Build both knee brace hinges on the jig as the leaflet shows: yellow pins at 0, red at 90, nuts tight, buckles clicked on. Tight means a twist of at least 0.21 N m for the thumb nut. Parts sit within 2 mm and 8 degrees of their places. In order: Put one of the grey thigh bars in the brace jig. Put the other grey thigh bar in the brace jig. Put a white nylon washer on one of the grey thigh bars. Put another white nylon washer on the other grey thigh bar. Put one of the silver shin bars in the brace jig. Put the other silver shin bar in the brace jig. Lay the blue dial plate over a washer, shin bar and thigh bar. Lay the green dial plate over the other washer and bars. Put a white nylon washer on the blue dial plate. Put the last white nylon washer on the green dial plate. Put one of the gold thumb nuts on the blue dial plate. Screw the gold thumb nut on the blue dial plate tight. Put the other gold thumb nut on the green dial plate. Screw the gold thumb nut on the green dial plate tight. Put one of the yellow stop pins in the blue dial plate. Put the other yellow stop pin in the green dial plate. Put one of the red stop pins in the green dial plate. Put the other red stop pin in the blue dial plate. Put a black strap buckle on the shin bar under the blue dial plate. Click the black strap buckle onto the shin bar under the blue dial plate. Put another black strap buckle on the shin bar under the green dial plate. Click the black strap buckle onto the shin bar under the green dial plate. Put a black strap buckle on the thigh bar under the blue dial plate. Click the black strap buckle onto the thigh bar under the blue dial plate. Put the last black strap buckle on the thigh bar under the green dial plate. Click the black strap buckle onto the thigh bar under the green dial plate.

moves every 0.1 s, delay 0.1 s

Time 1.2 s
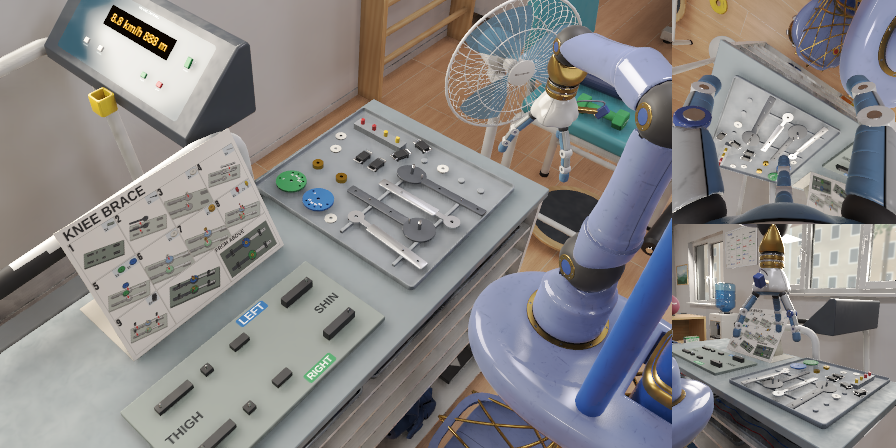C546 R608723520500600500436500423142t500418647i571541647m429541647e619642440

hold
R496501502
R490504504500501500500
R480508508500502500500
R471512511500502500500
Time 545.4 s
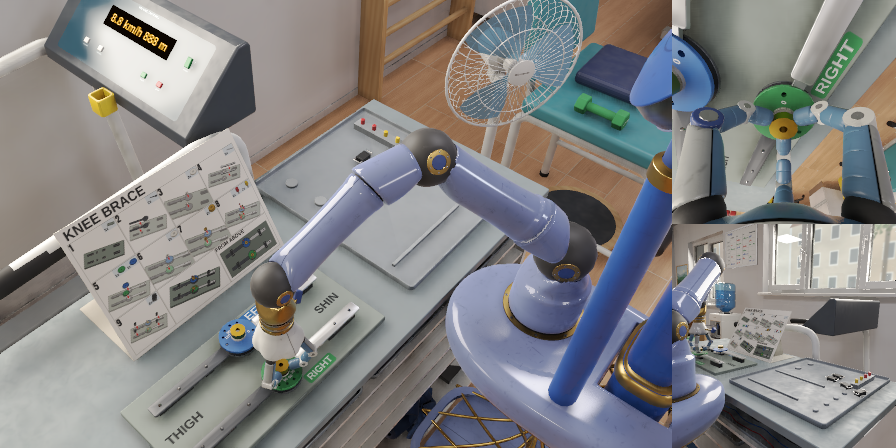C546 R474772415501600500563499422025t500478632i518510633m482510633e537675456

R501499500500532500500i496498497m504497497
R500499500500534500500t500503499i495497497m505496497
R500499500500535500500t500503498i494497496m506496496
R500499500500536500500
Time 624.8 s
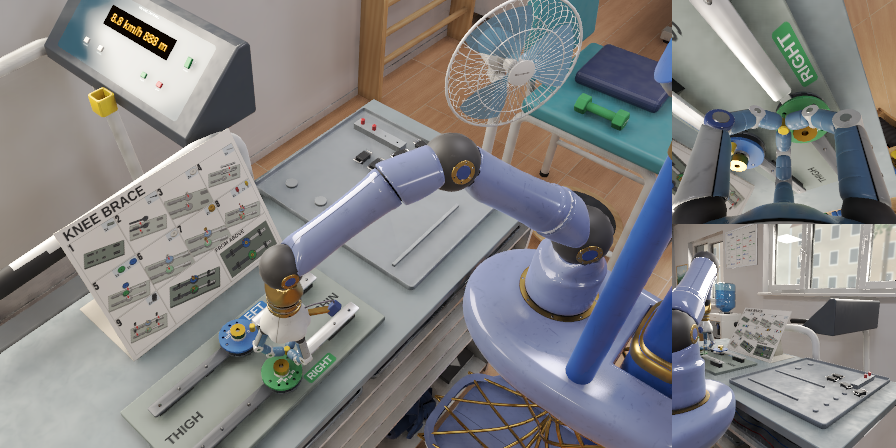C546 R477769423500600500472500404007t500489632i510505632m489506631e547677455

hold
R500501499
R500501499
R500501500
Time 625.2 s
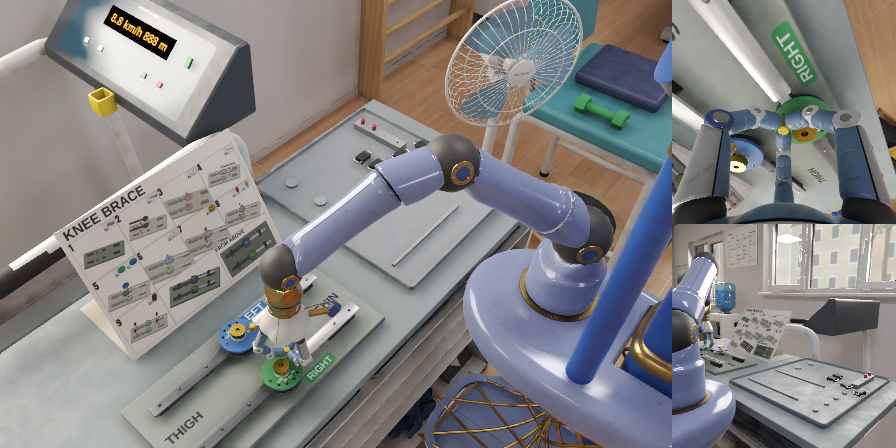C546 R477769423500600500472500404007t500489632i510505632m489506631e546677455

R500501500
R500502500
R500502500
R501502500t500504497i494497496m506497497
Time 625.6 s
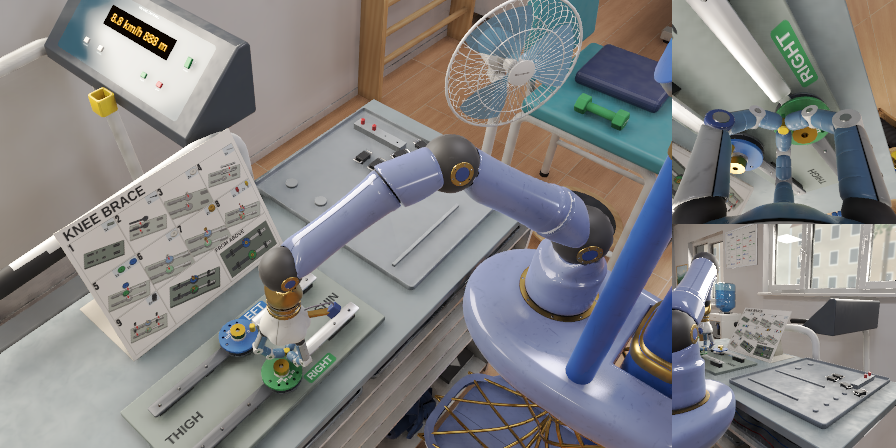C546 R476770423500600500472500404006t500489632i509505631m490506631e546677454

R501502500
R500502501
R500503501
Rm506497496
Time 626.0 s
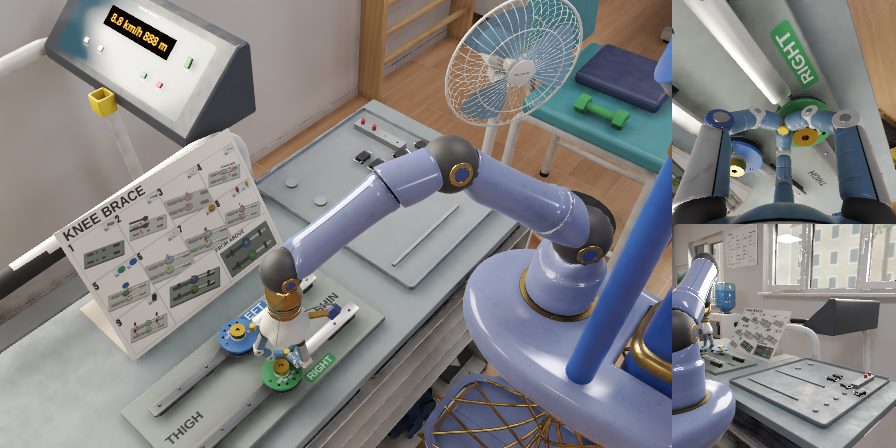C546 R476771423500600500472500404006t500489632i509505631m490506632e546678454

R500502500t500504498
hold
R501501500
R501501500
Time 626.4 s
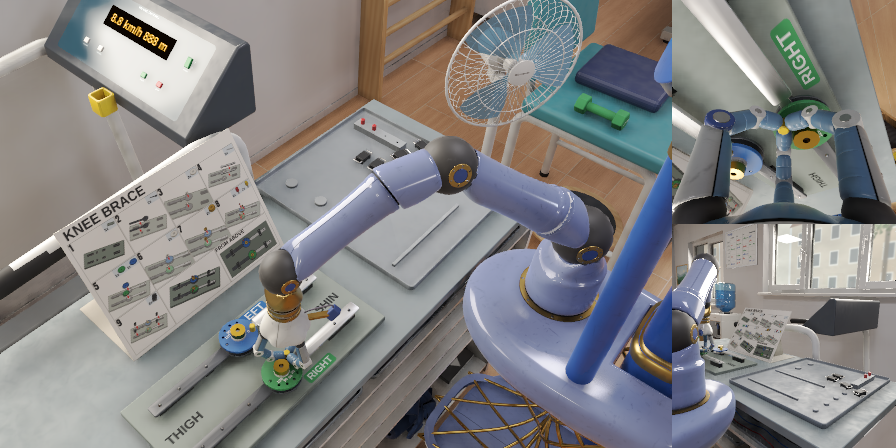C546 R476772423500600500472500404006t500489632i509505631m490506632e546678454

hold
R500501500
hold
R500501500
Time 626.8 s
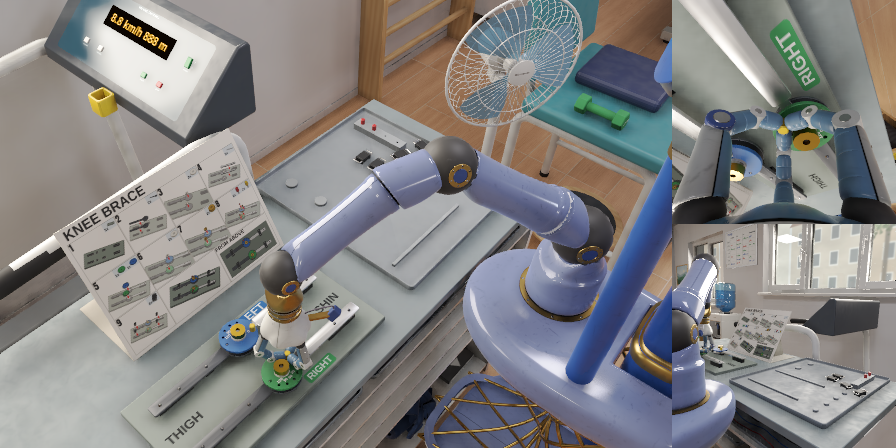C546 R477773423500600500472500404005t500489632i509505631m490506632e546678454

hold
hold
Rt500504498i494497497m507496496
hold
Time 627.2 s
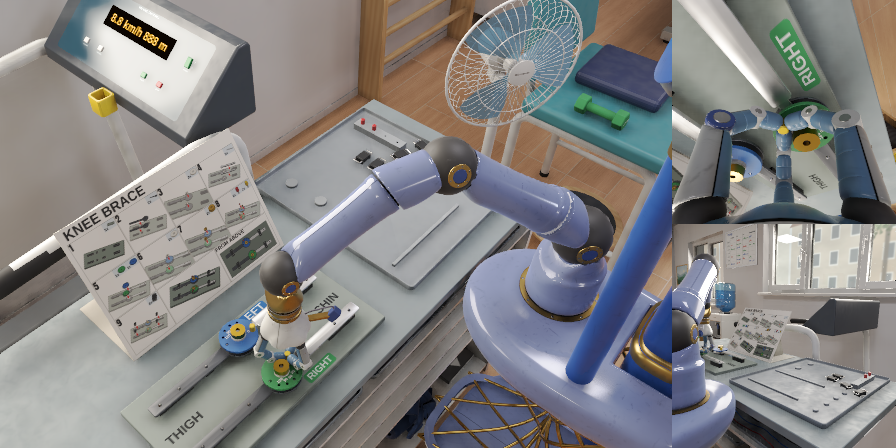C546 R477773423500600500472500404005t500490632i509505631m490506631e545678454

hold
Rt500502498i497498498m503498497
Rt500500499i500500499m500500499
Rt500499500i501501500m499501500
Rt500498500i502501500m498501500
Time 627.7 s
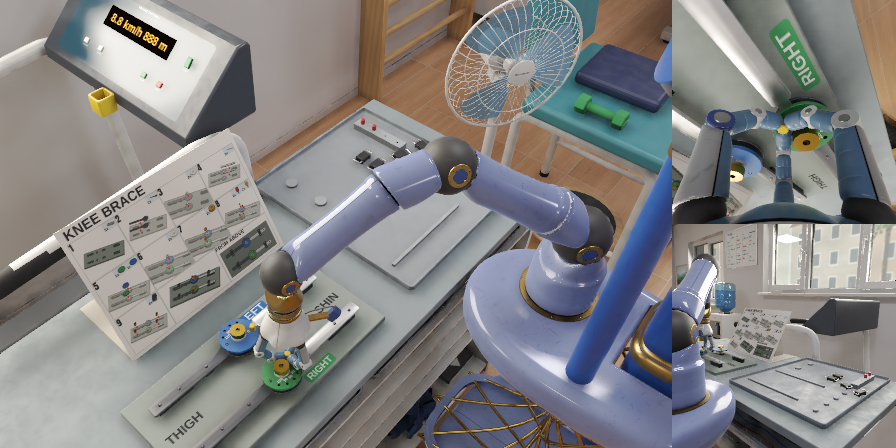C546 R477773423500600500472500404005t500489632i509504632m490505632e546678454

Rt500497500i503502500m498502500
Rt500495500i505503500m496503500
Rt500495501i505503501m497502501
Rm497501501
